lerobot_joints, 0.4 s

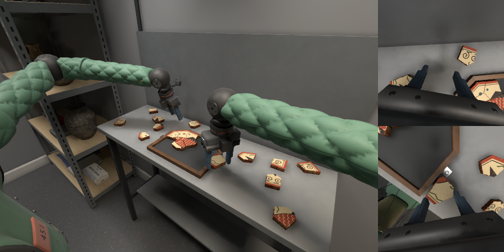R joints 105 51 -98 128 99 -87 21, 594 -162 878, 0 0 -100, 83 -56 0, 61. L joints 106 50 -103 114 -96 72 -131, 772 184 875, 32 -9 -94, -28 -96 0, 61. Torso joints 472. Base. Camera 186 -370 1286, 67 54 -51, 62 -79 -2
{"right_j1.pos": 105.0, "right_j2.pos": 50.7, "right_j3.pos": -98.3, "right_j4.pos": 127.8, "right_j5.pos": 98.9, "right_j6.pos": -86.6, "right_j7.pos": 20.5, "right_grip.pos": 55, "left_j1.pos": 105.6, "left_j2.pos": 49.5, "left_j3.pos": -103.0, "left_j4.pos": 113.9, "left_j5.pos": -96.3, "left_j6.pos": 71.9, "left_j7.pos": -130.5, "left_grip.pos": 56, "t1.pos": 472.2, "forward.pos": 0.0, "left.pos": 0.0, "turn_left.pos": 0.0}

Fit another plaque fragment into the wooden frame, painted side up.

{"right_j1.pos": 106.3, "right_j2.pos": 37.8, "right_j3.pos": -98.7, "right_j4.pos": 123.5, "right_j5.pos": 101.0, "right_j6.pos": -84.2, "right_j7.pos": 63.2, "right_grip.pos": 46, "left_j1.pos": 103.8, "left_j2.pos": 52.3, "left_j3.pos": -102.5, "left_j4.pos": 111.0, "left_j5.pos": -98.5, "left_j6.pos": 66.7, "left_j7.pos": -139.0, "left_grip.pos": 56, "t1.pos": 473.0, "forward.pos": -0.1, "left.pos": 0.0, "turn_left.pos": 0.0}
